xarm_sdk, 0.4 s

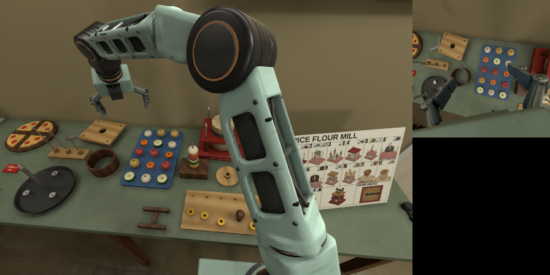R 524 470 290, 34 18 -92, 40 -91 -3, 133. Base. Head 4 46. Camera 0 141 705, 69 5 -72, 7 -100 0
arm.set_servo_cartesian([524.5, 470.1, 289.7, -177.9, -22.6, 22.9])
arm.set_gripper_position(817)
base.move(0.0, 0.0, 0.0)
head.move(4.1, 46.1)

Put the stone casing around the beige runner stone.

arm.set_servo_cartesian([490.3, 560.0, 206.1, -178.1, -25.9, 34.6])
arm.set_gripper_position(848)
base.move(-0.1, 0.2, 0.0)
